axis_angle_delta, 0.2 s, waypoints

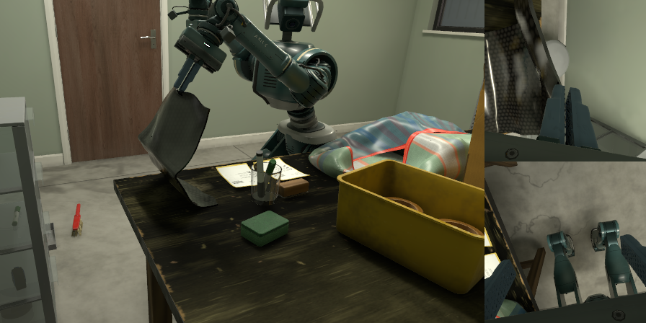R 414 41 314, 0 0 -100, 0 -100 0, 110. L 613 441 297, 59 21 -78, 81 -19 56, 4. Camera 905 1284 450, -45 -82 -36, -88 46 5

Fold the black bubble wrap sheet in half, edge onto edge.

right position: 0.0 0.0 0.0
left position: 1.6 -0.3 -5.5; rotation: -0.26 -0.97 0.02 3.9; gripper: 0.0
